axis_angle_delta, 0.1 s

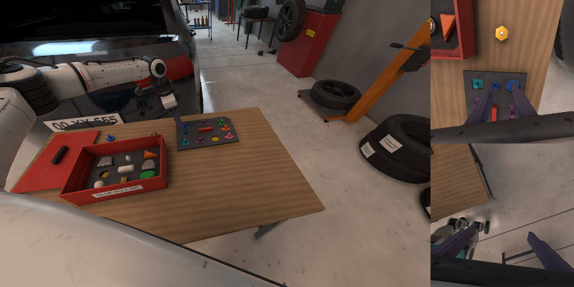R 337 -380 333, 0 0 -100, 0 -100 0, 128. L 586 332 69, 10 -10 -99, 76 64 1, 46. Base. Head 17 49. Camera 144 23 522, 62 19 -76, 30 -96 0

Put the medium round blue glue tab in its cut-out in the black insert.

right position: 0.0 0.0 0.0
left position: -2.1 4.9 0.1; rotation: 0.66 0.63 -0.41 1.2
base: 0.0 0.0 0.0
head: -0.1 0.0
